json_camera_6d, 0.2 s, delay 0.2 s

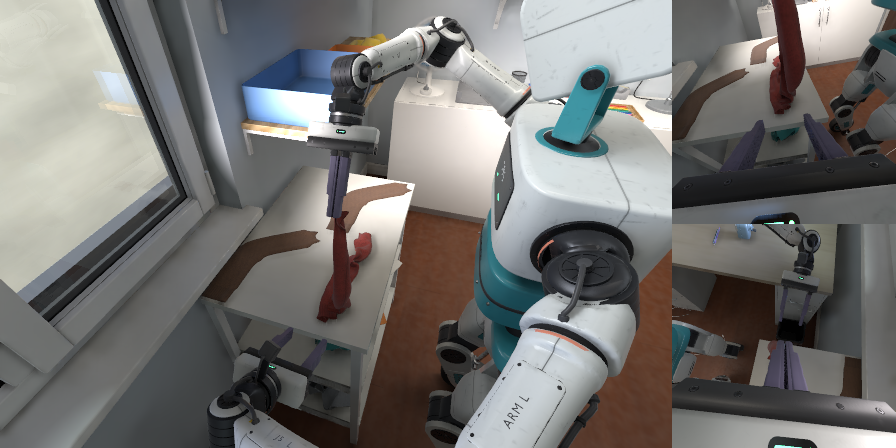R -3 -26 659, -12 97 20, -96 -17 23, 2. L -67 251 713, 32 -11 94, 93 22 -29, 69. Base. Camera 1545, -2 -75 -66
{"right": {"position": [-0.003, -0.026, 0.659], "rotation": [-0.261, 0.160, -0.952, -0.957, -0.169, 0.234], "gripper": 0.002}, "left": {"position": [-0.067, 0.251, 0.713], "rotation": [0.176, -0.968, -0.177, 0.931, 0.222, -0.289], "gripper": 0.069}, "base": [0.000, 0.000, 0.000]}

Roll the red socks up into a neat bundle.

{"right": {"position": [0.009, -0.018, 0.712], "rotation": [-0.266, 0.191, -0.945, -0.957, -0.169, 0.235], "gripper": 0.005}, "left": {"position": [-0.062, 0.241, 0.722], "rotation": [0.199, -0.974, -0.112, 0.931, 0.223, -0.288], "gripper": 0.069}, "base": [0.000, 0.000, 0.000]}
